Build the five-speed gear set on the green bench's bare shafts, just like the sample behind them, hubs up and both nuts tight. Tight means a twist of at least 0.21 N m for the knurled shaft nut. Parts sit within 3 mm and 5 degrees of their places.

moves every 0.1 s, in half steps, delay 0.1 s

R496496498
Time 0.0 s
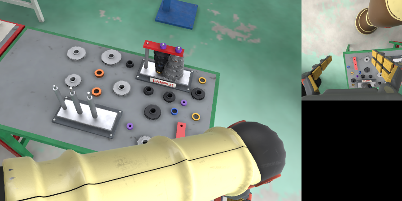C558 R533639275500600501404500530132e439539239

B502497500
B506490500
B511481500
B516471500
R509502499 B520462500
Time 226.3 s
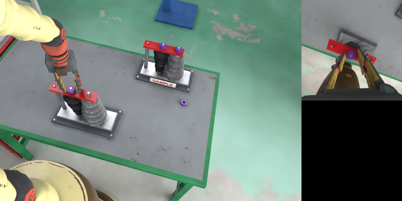C558 R429691383500600500598500518043e423550306

hold
hold
hold
R501496497500468500500
R501496497500434500500
R501498497501414502500
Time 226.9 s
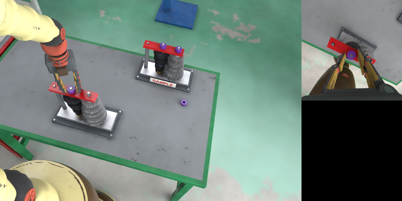C558 R429691383500600500594500534043e423550307

R502498496501402502500
R502496496500398500500
R502496499500398500500
R502496499498398501500
R501498497498398501500
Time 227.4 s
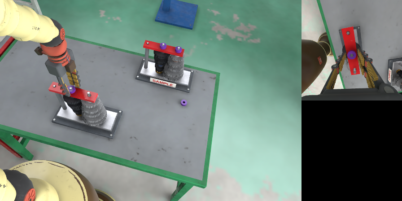C558 R429691383500600500529500596043e423550306

R501498497501398502500
R502498496501398502500
R502496496500398500500
R501496497500398500500
R502496499498398501500
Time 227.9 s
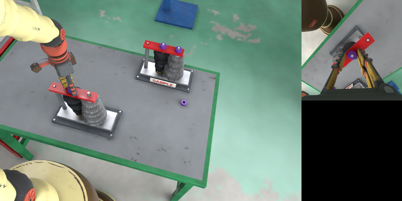C558 R429691382500600500437500578043e423550306

R503498498498398501500
R503498498500398500500
R501496497500398500500
R501496497501398502500
R501498497501398502500
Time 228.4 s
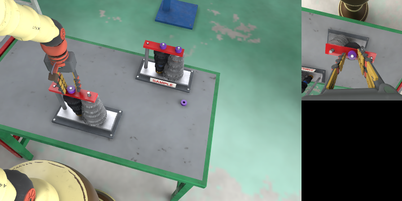C558 R429691383500600500400500492043e423550306

R502498496500398500500
R501496497500398500500
R502496499500398500500
R502496499500396500500
R501498497498396501500
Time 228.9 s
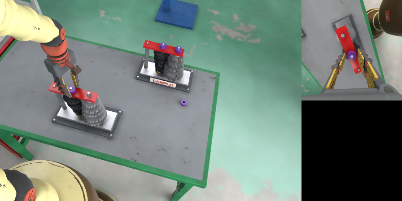C558 R429691383500600500451500413043e423550306

R501498497498398501500
R502496496501398502500
R502496496501398502500
R502496496500398500500
R501498497500400500460
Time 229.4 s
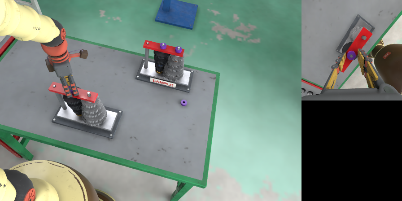C558 R429691382500600500545500411043e423550306

R502498499501410502460
R501498497500424500460
R501496497500454500500
R501496497500484500460
hold
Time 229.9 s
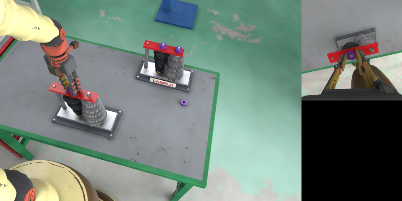C558 R429691383500600500590500457031e423550307

hold
hold
hold
R505496497500536500500
R505496497500572500500
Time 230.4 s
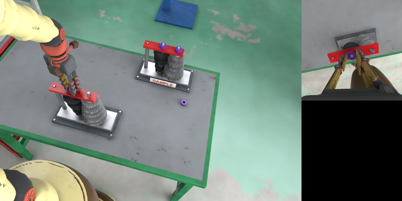C558 R429691383500600500589500454030e423550307

R505496497500594500500
R504496495502606499500
R504496495501612497500
R504496495499612498500
R504496495500612500500
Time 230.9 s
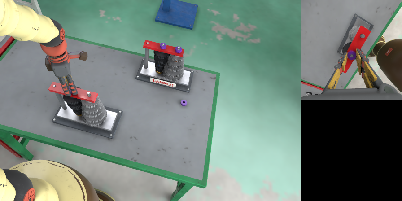C558 R429691383500600500516500401030e423550306

R504496495500612500500
R504496495499612498500
R504496495499612498500
R504496495500612500500
R504496495500612500500
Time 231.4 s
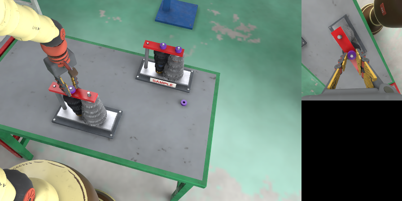C558 R429691383500600500417500445030e423550306

R502496496499612498500
R503496498499612498500
R503496498500612500500
R503496498502612499500
R503496498501612497500
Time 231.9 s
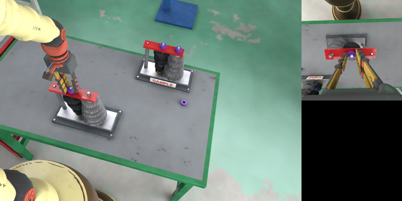C558 R429691383499600500406499535030e423550307

R503496498501612497500
R503496498499612498500
R503496498500606500500
R505496497502582499500
R505496497501554497500
